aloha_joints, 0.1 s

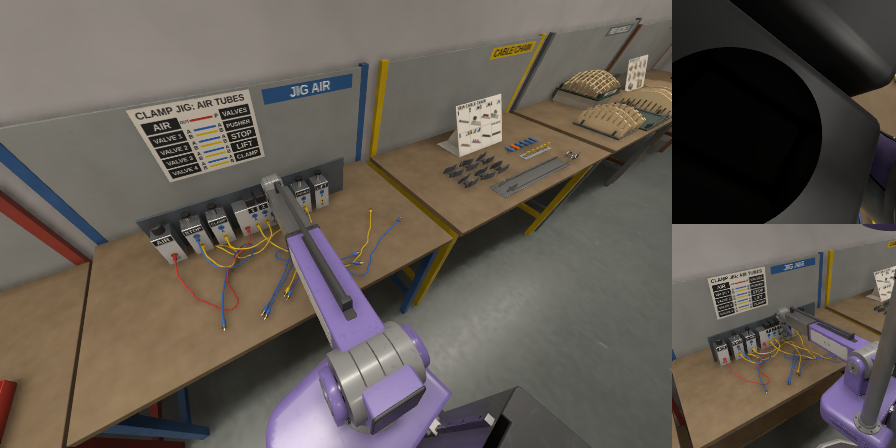R joints 15 83 232 -6 -81 93, 756 -180 38, 18 49 -85, -24 -82 -52, 0, tips 17 38 104, 19 59 105, 7 33 70, -8 28 65, -17 31 56. Torso joints 708. Base. Camera 16 118 838, 51 -45 -73, -66 -75 0
[0.263, 1.443, 0.232, -0.096, -1.422, 1.626, 0.00, 0.017, 0.038, 0.104, 0.019, 0.059, 0.105, 0.007, 0.033, 0.070, -0.008, 0.028, 0.065, -0.017, 0.031, 0.056, 0.708, 0.000, 0.000, 0.000]

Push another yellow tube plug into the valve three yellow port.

[0.263, 1.444, 0.238, -0.097, -1.424, 1.627, 0.00, 0.020, 0.053, 0.092, 0.022, 0.043, 0.094, 0.007, 0.032, 0.070, -0.008, 0.028, 0.064, -0.017, 0.031, 0.057, 0.708, 0.000, 0.000, 0.000]
